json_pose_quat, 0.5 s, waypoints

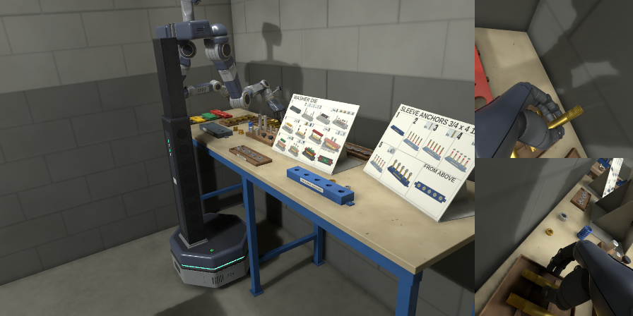R 509 -106 47, 14 1 -99, 8 -100 0, 24, tips 15 27 124, 24 67 125, 6 67 125, -10 40 66, -22 39 60. L 460 241 142, 74 -53 -42, -37 -84 40, 10, tips 15 -31 124, 23 -56 125, 6 -55 125, -10 -43 56, -22 -42 51. Base. Camera -663 -1770 595, 42 83 -35, 87 -48 -8
{"right": {"position": [0.509, -0.106, 0.047], "rotation": [0.002, -0.997, -0.039, -0.071], "gripper": 0.024, "thumb": [0.015, 0.027, 0.124], "index": [0.024, 0.067, 0.125], "middle": [0.006, 0.067, 0.125], "ring": [-0.010, 0.040, 0.066], "little": [-0.022, 0.039, 0.060]}, "left": {"position": [0.460, 0.241, 0.142], "rotation": [0.274, 0.841, -0.070, 0.462], "gripper": 0.010, "thumb": [0.015, -0.031, 0.124], "index": [0.023, -0.056, 0.125], "middle": [0.006, -0.055, 0.125], "ring": [-0.010, -0.043, 0.056], "little": [-0.022, -0.042, 0.051]}, "base": [0.000, 0.000, 0.000]}

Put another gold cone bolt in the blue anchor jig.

{"right": {"position": [0.513, -0.104, 0.021], "rotation": [0.004, -0.997, -0.038, -0.068], "gripper": 0.025, "index": [0.023, 0.067, 0.125], "little": [-0.021, 0.039, 0.060]}, "left": {"gripper": 0.000, "thumb": [0.018, -0.046, 0.120], "index": [0.022, -0.048, 0.122], "middle": [0.006, -0.049, 0.123], "ring": [-0.011, -0.042, 0.056], "little": [-0.021, -0.041, 0.052]}}
